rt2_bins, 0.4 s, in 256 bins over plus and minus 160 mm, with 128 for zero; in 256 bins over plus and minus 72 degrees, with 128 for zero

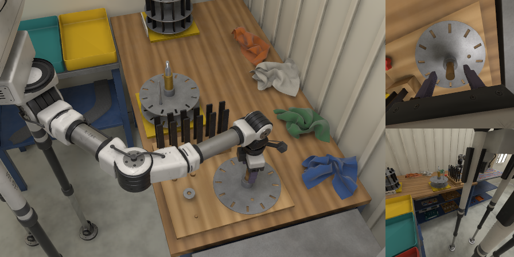R 843 -104 913, 0 1 -100, 8 -100 -1, 65. Base. Camera 616 -812 1987, 4 64 -77, 100 -7 0

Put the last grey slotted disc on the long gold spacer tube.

0 129 127 92 128 128 132 105 128 128 128
